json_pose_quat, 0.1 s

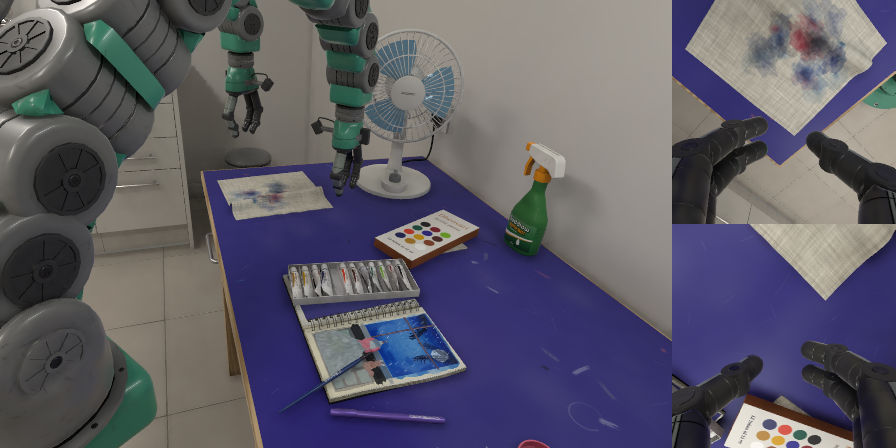R 715 -121 95, 0 -1 -100, 97 26 0, 32, tips 0 -27 145, 12 22 146, -12 23 146. L 700 181 151, -1 0 -100, -99 -16 1, 32, tips 0 28 145, 12 -22 146, -12 -22 146. Camera -11 -615 498, 71 50 -50, 60 -80 7
{"right": {"position": [0.715, -0.121, 0.095], "rotation": [0.002, 0.609, 0.793, -0.002], "gripper": 0.032, "thumb": [0.000, -0.027, 0.145], "index": [0.012, 0.022, 0.146], "middle": [-0.012, 0.023, 0.146]}, "left": {"position": [0.700, 0.181, 0.151], "rotation": [0.003, 0.762, -0.648, -0.004], "gripper": 0.032, "thumb": [0.000, 0.028, 0.145], "index": [0.012, -0.022, 0.146], "middle": [-0.012, -0.022, 0.146]}}

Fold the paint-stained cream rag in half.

{"right": {"position": [0.704, -0.087, 0.092], "rotation": [0.000, 0.685, 0.728, 0.002], "gripper": 0.029, "thumb": [0.000, -0.028, 0.146], "index": [0.012, 0.024, 0.147], "middle": [-0.012, 0.024, 0.147]}, "left": {"position": [0.715, 0.178, 0.133], "rotation": [0.001, 0.703, -0.711, 0.000], "gripper": 0.033, "thumb": [0.000, 0.026, 0.145], "index": [0.012, -0.025, 0.146], "middle": [-0.012, -0.025, 0.146]}}
